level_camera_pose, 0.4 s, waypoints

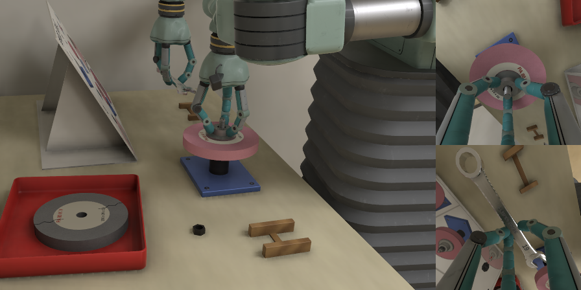R -91 369 1227, 0 100 0, 75 0 -66, 9, tips 0 -5 145, 24 12 146, -5 3 145. L 30 382 974, 0 100 0, -95 1 -33, 30, tips 0 21 146, 20 -12 147, -20 -13 146. Base. Camera 493, 3 40 92, 100 -6 0
R477592557500600500575500434009t500500500i500500500m500500500 L508596494500600500405501467030t500500500i500500500m500500500 B500500500

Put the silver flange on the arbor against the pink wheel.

R477592557501600500575500434015t500520486i470485482m527484476 L507595495500600500405500468015t501487494i484510492m513509493
